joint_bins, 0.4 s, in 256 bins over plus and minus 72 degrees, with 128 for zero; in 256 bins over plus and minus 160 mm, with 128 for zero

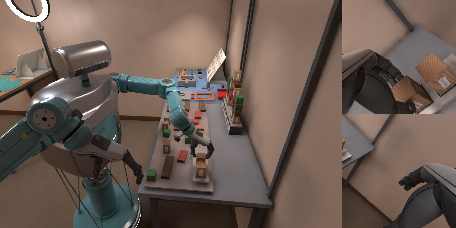R joints 129 80 -79 113 95 -89 23, 453 -372 332, 0 0 -100, 98 20 0, 96, tips 15 -12 123, 21 106 124, 4 106 125. L joints 97 11 -92 79 49 -79 83, 628 25 90, 1 -1 -100, -99 -16 -1, 42, tips 15 -19 124, 21 -75 125, 4 -76 125. Torso joints 229. Base. Camera 698 -674 729, -25 82 -51, 96 28 -3

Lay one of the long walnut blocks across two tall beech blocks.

128 128 128 128 128 128 128 255 128 128 128 128 128 128 128 128 128 135 149 131 148 134 125 123 142 128 130 128 128 126 128 128 126 128 128 128 128 128
